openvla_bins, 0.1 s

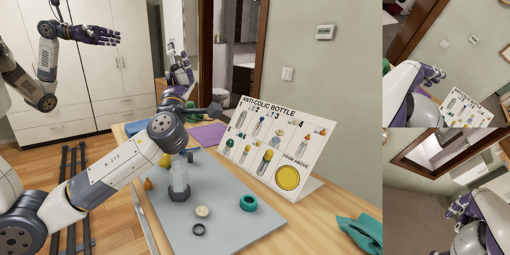R -33 -190 514, -19 -98 0, 36 -7 93, 38, tips 15 10 125, 15 83 125, 6 44 75, -9 40 66, -22 39 59. L -342 -371 820, 85 37 -37, -50 36 -78, 96, tips 15 12 123, 21 -106 124, 4 -106 125, -13 -107 122, -28 -104 102. Base. Camera 525, -3 -91 -40

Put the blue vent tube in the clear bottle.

126 130 144 144 105 150 100 128 128 128 128 128 128 128 128 128 128 128 128 128 128 128 128 128 128 128 128 128 255 128 128 128 128 128 128 128 128 128 128 128 128 128 128 128 128 128 128
